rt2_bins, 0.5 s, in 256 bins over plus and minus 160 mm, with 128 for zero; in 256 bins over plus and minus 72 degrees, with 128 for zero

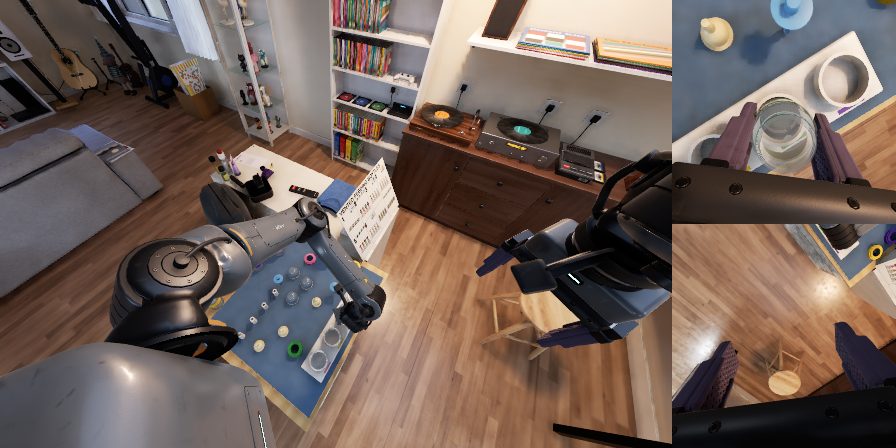R 461 47 1424, 0 0 -100, 0 100 0, 94. L 317 258 862, 5 33 -94, 99 -15 0, 52. Base. Camera 191 66 1739, 25 53 -81, 91 -42 0

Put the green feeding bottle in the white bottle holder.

0 128 128 128 128 128 128 0 128 127 119 128 128 128 136 128 128 128
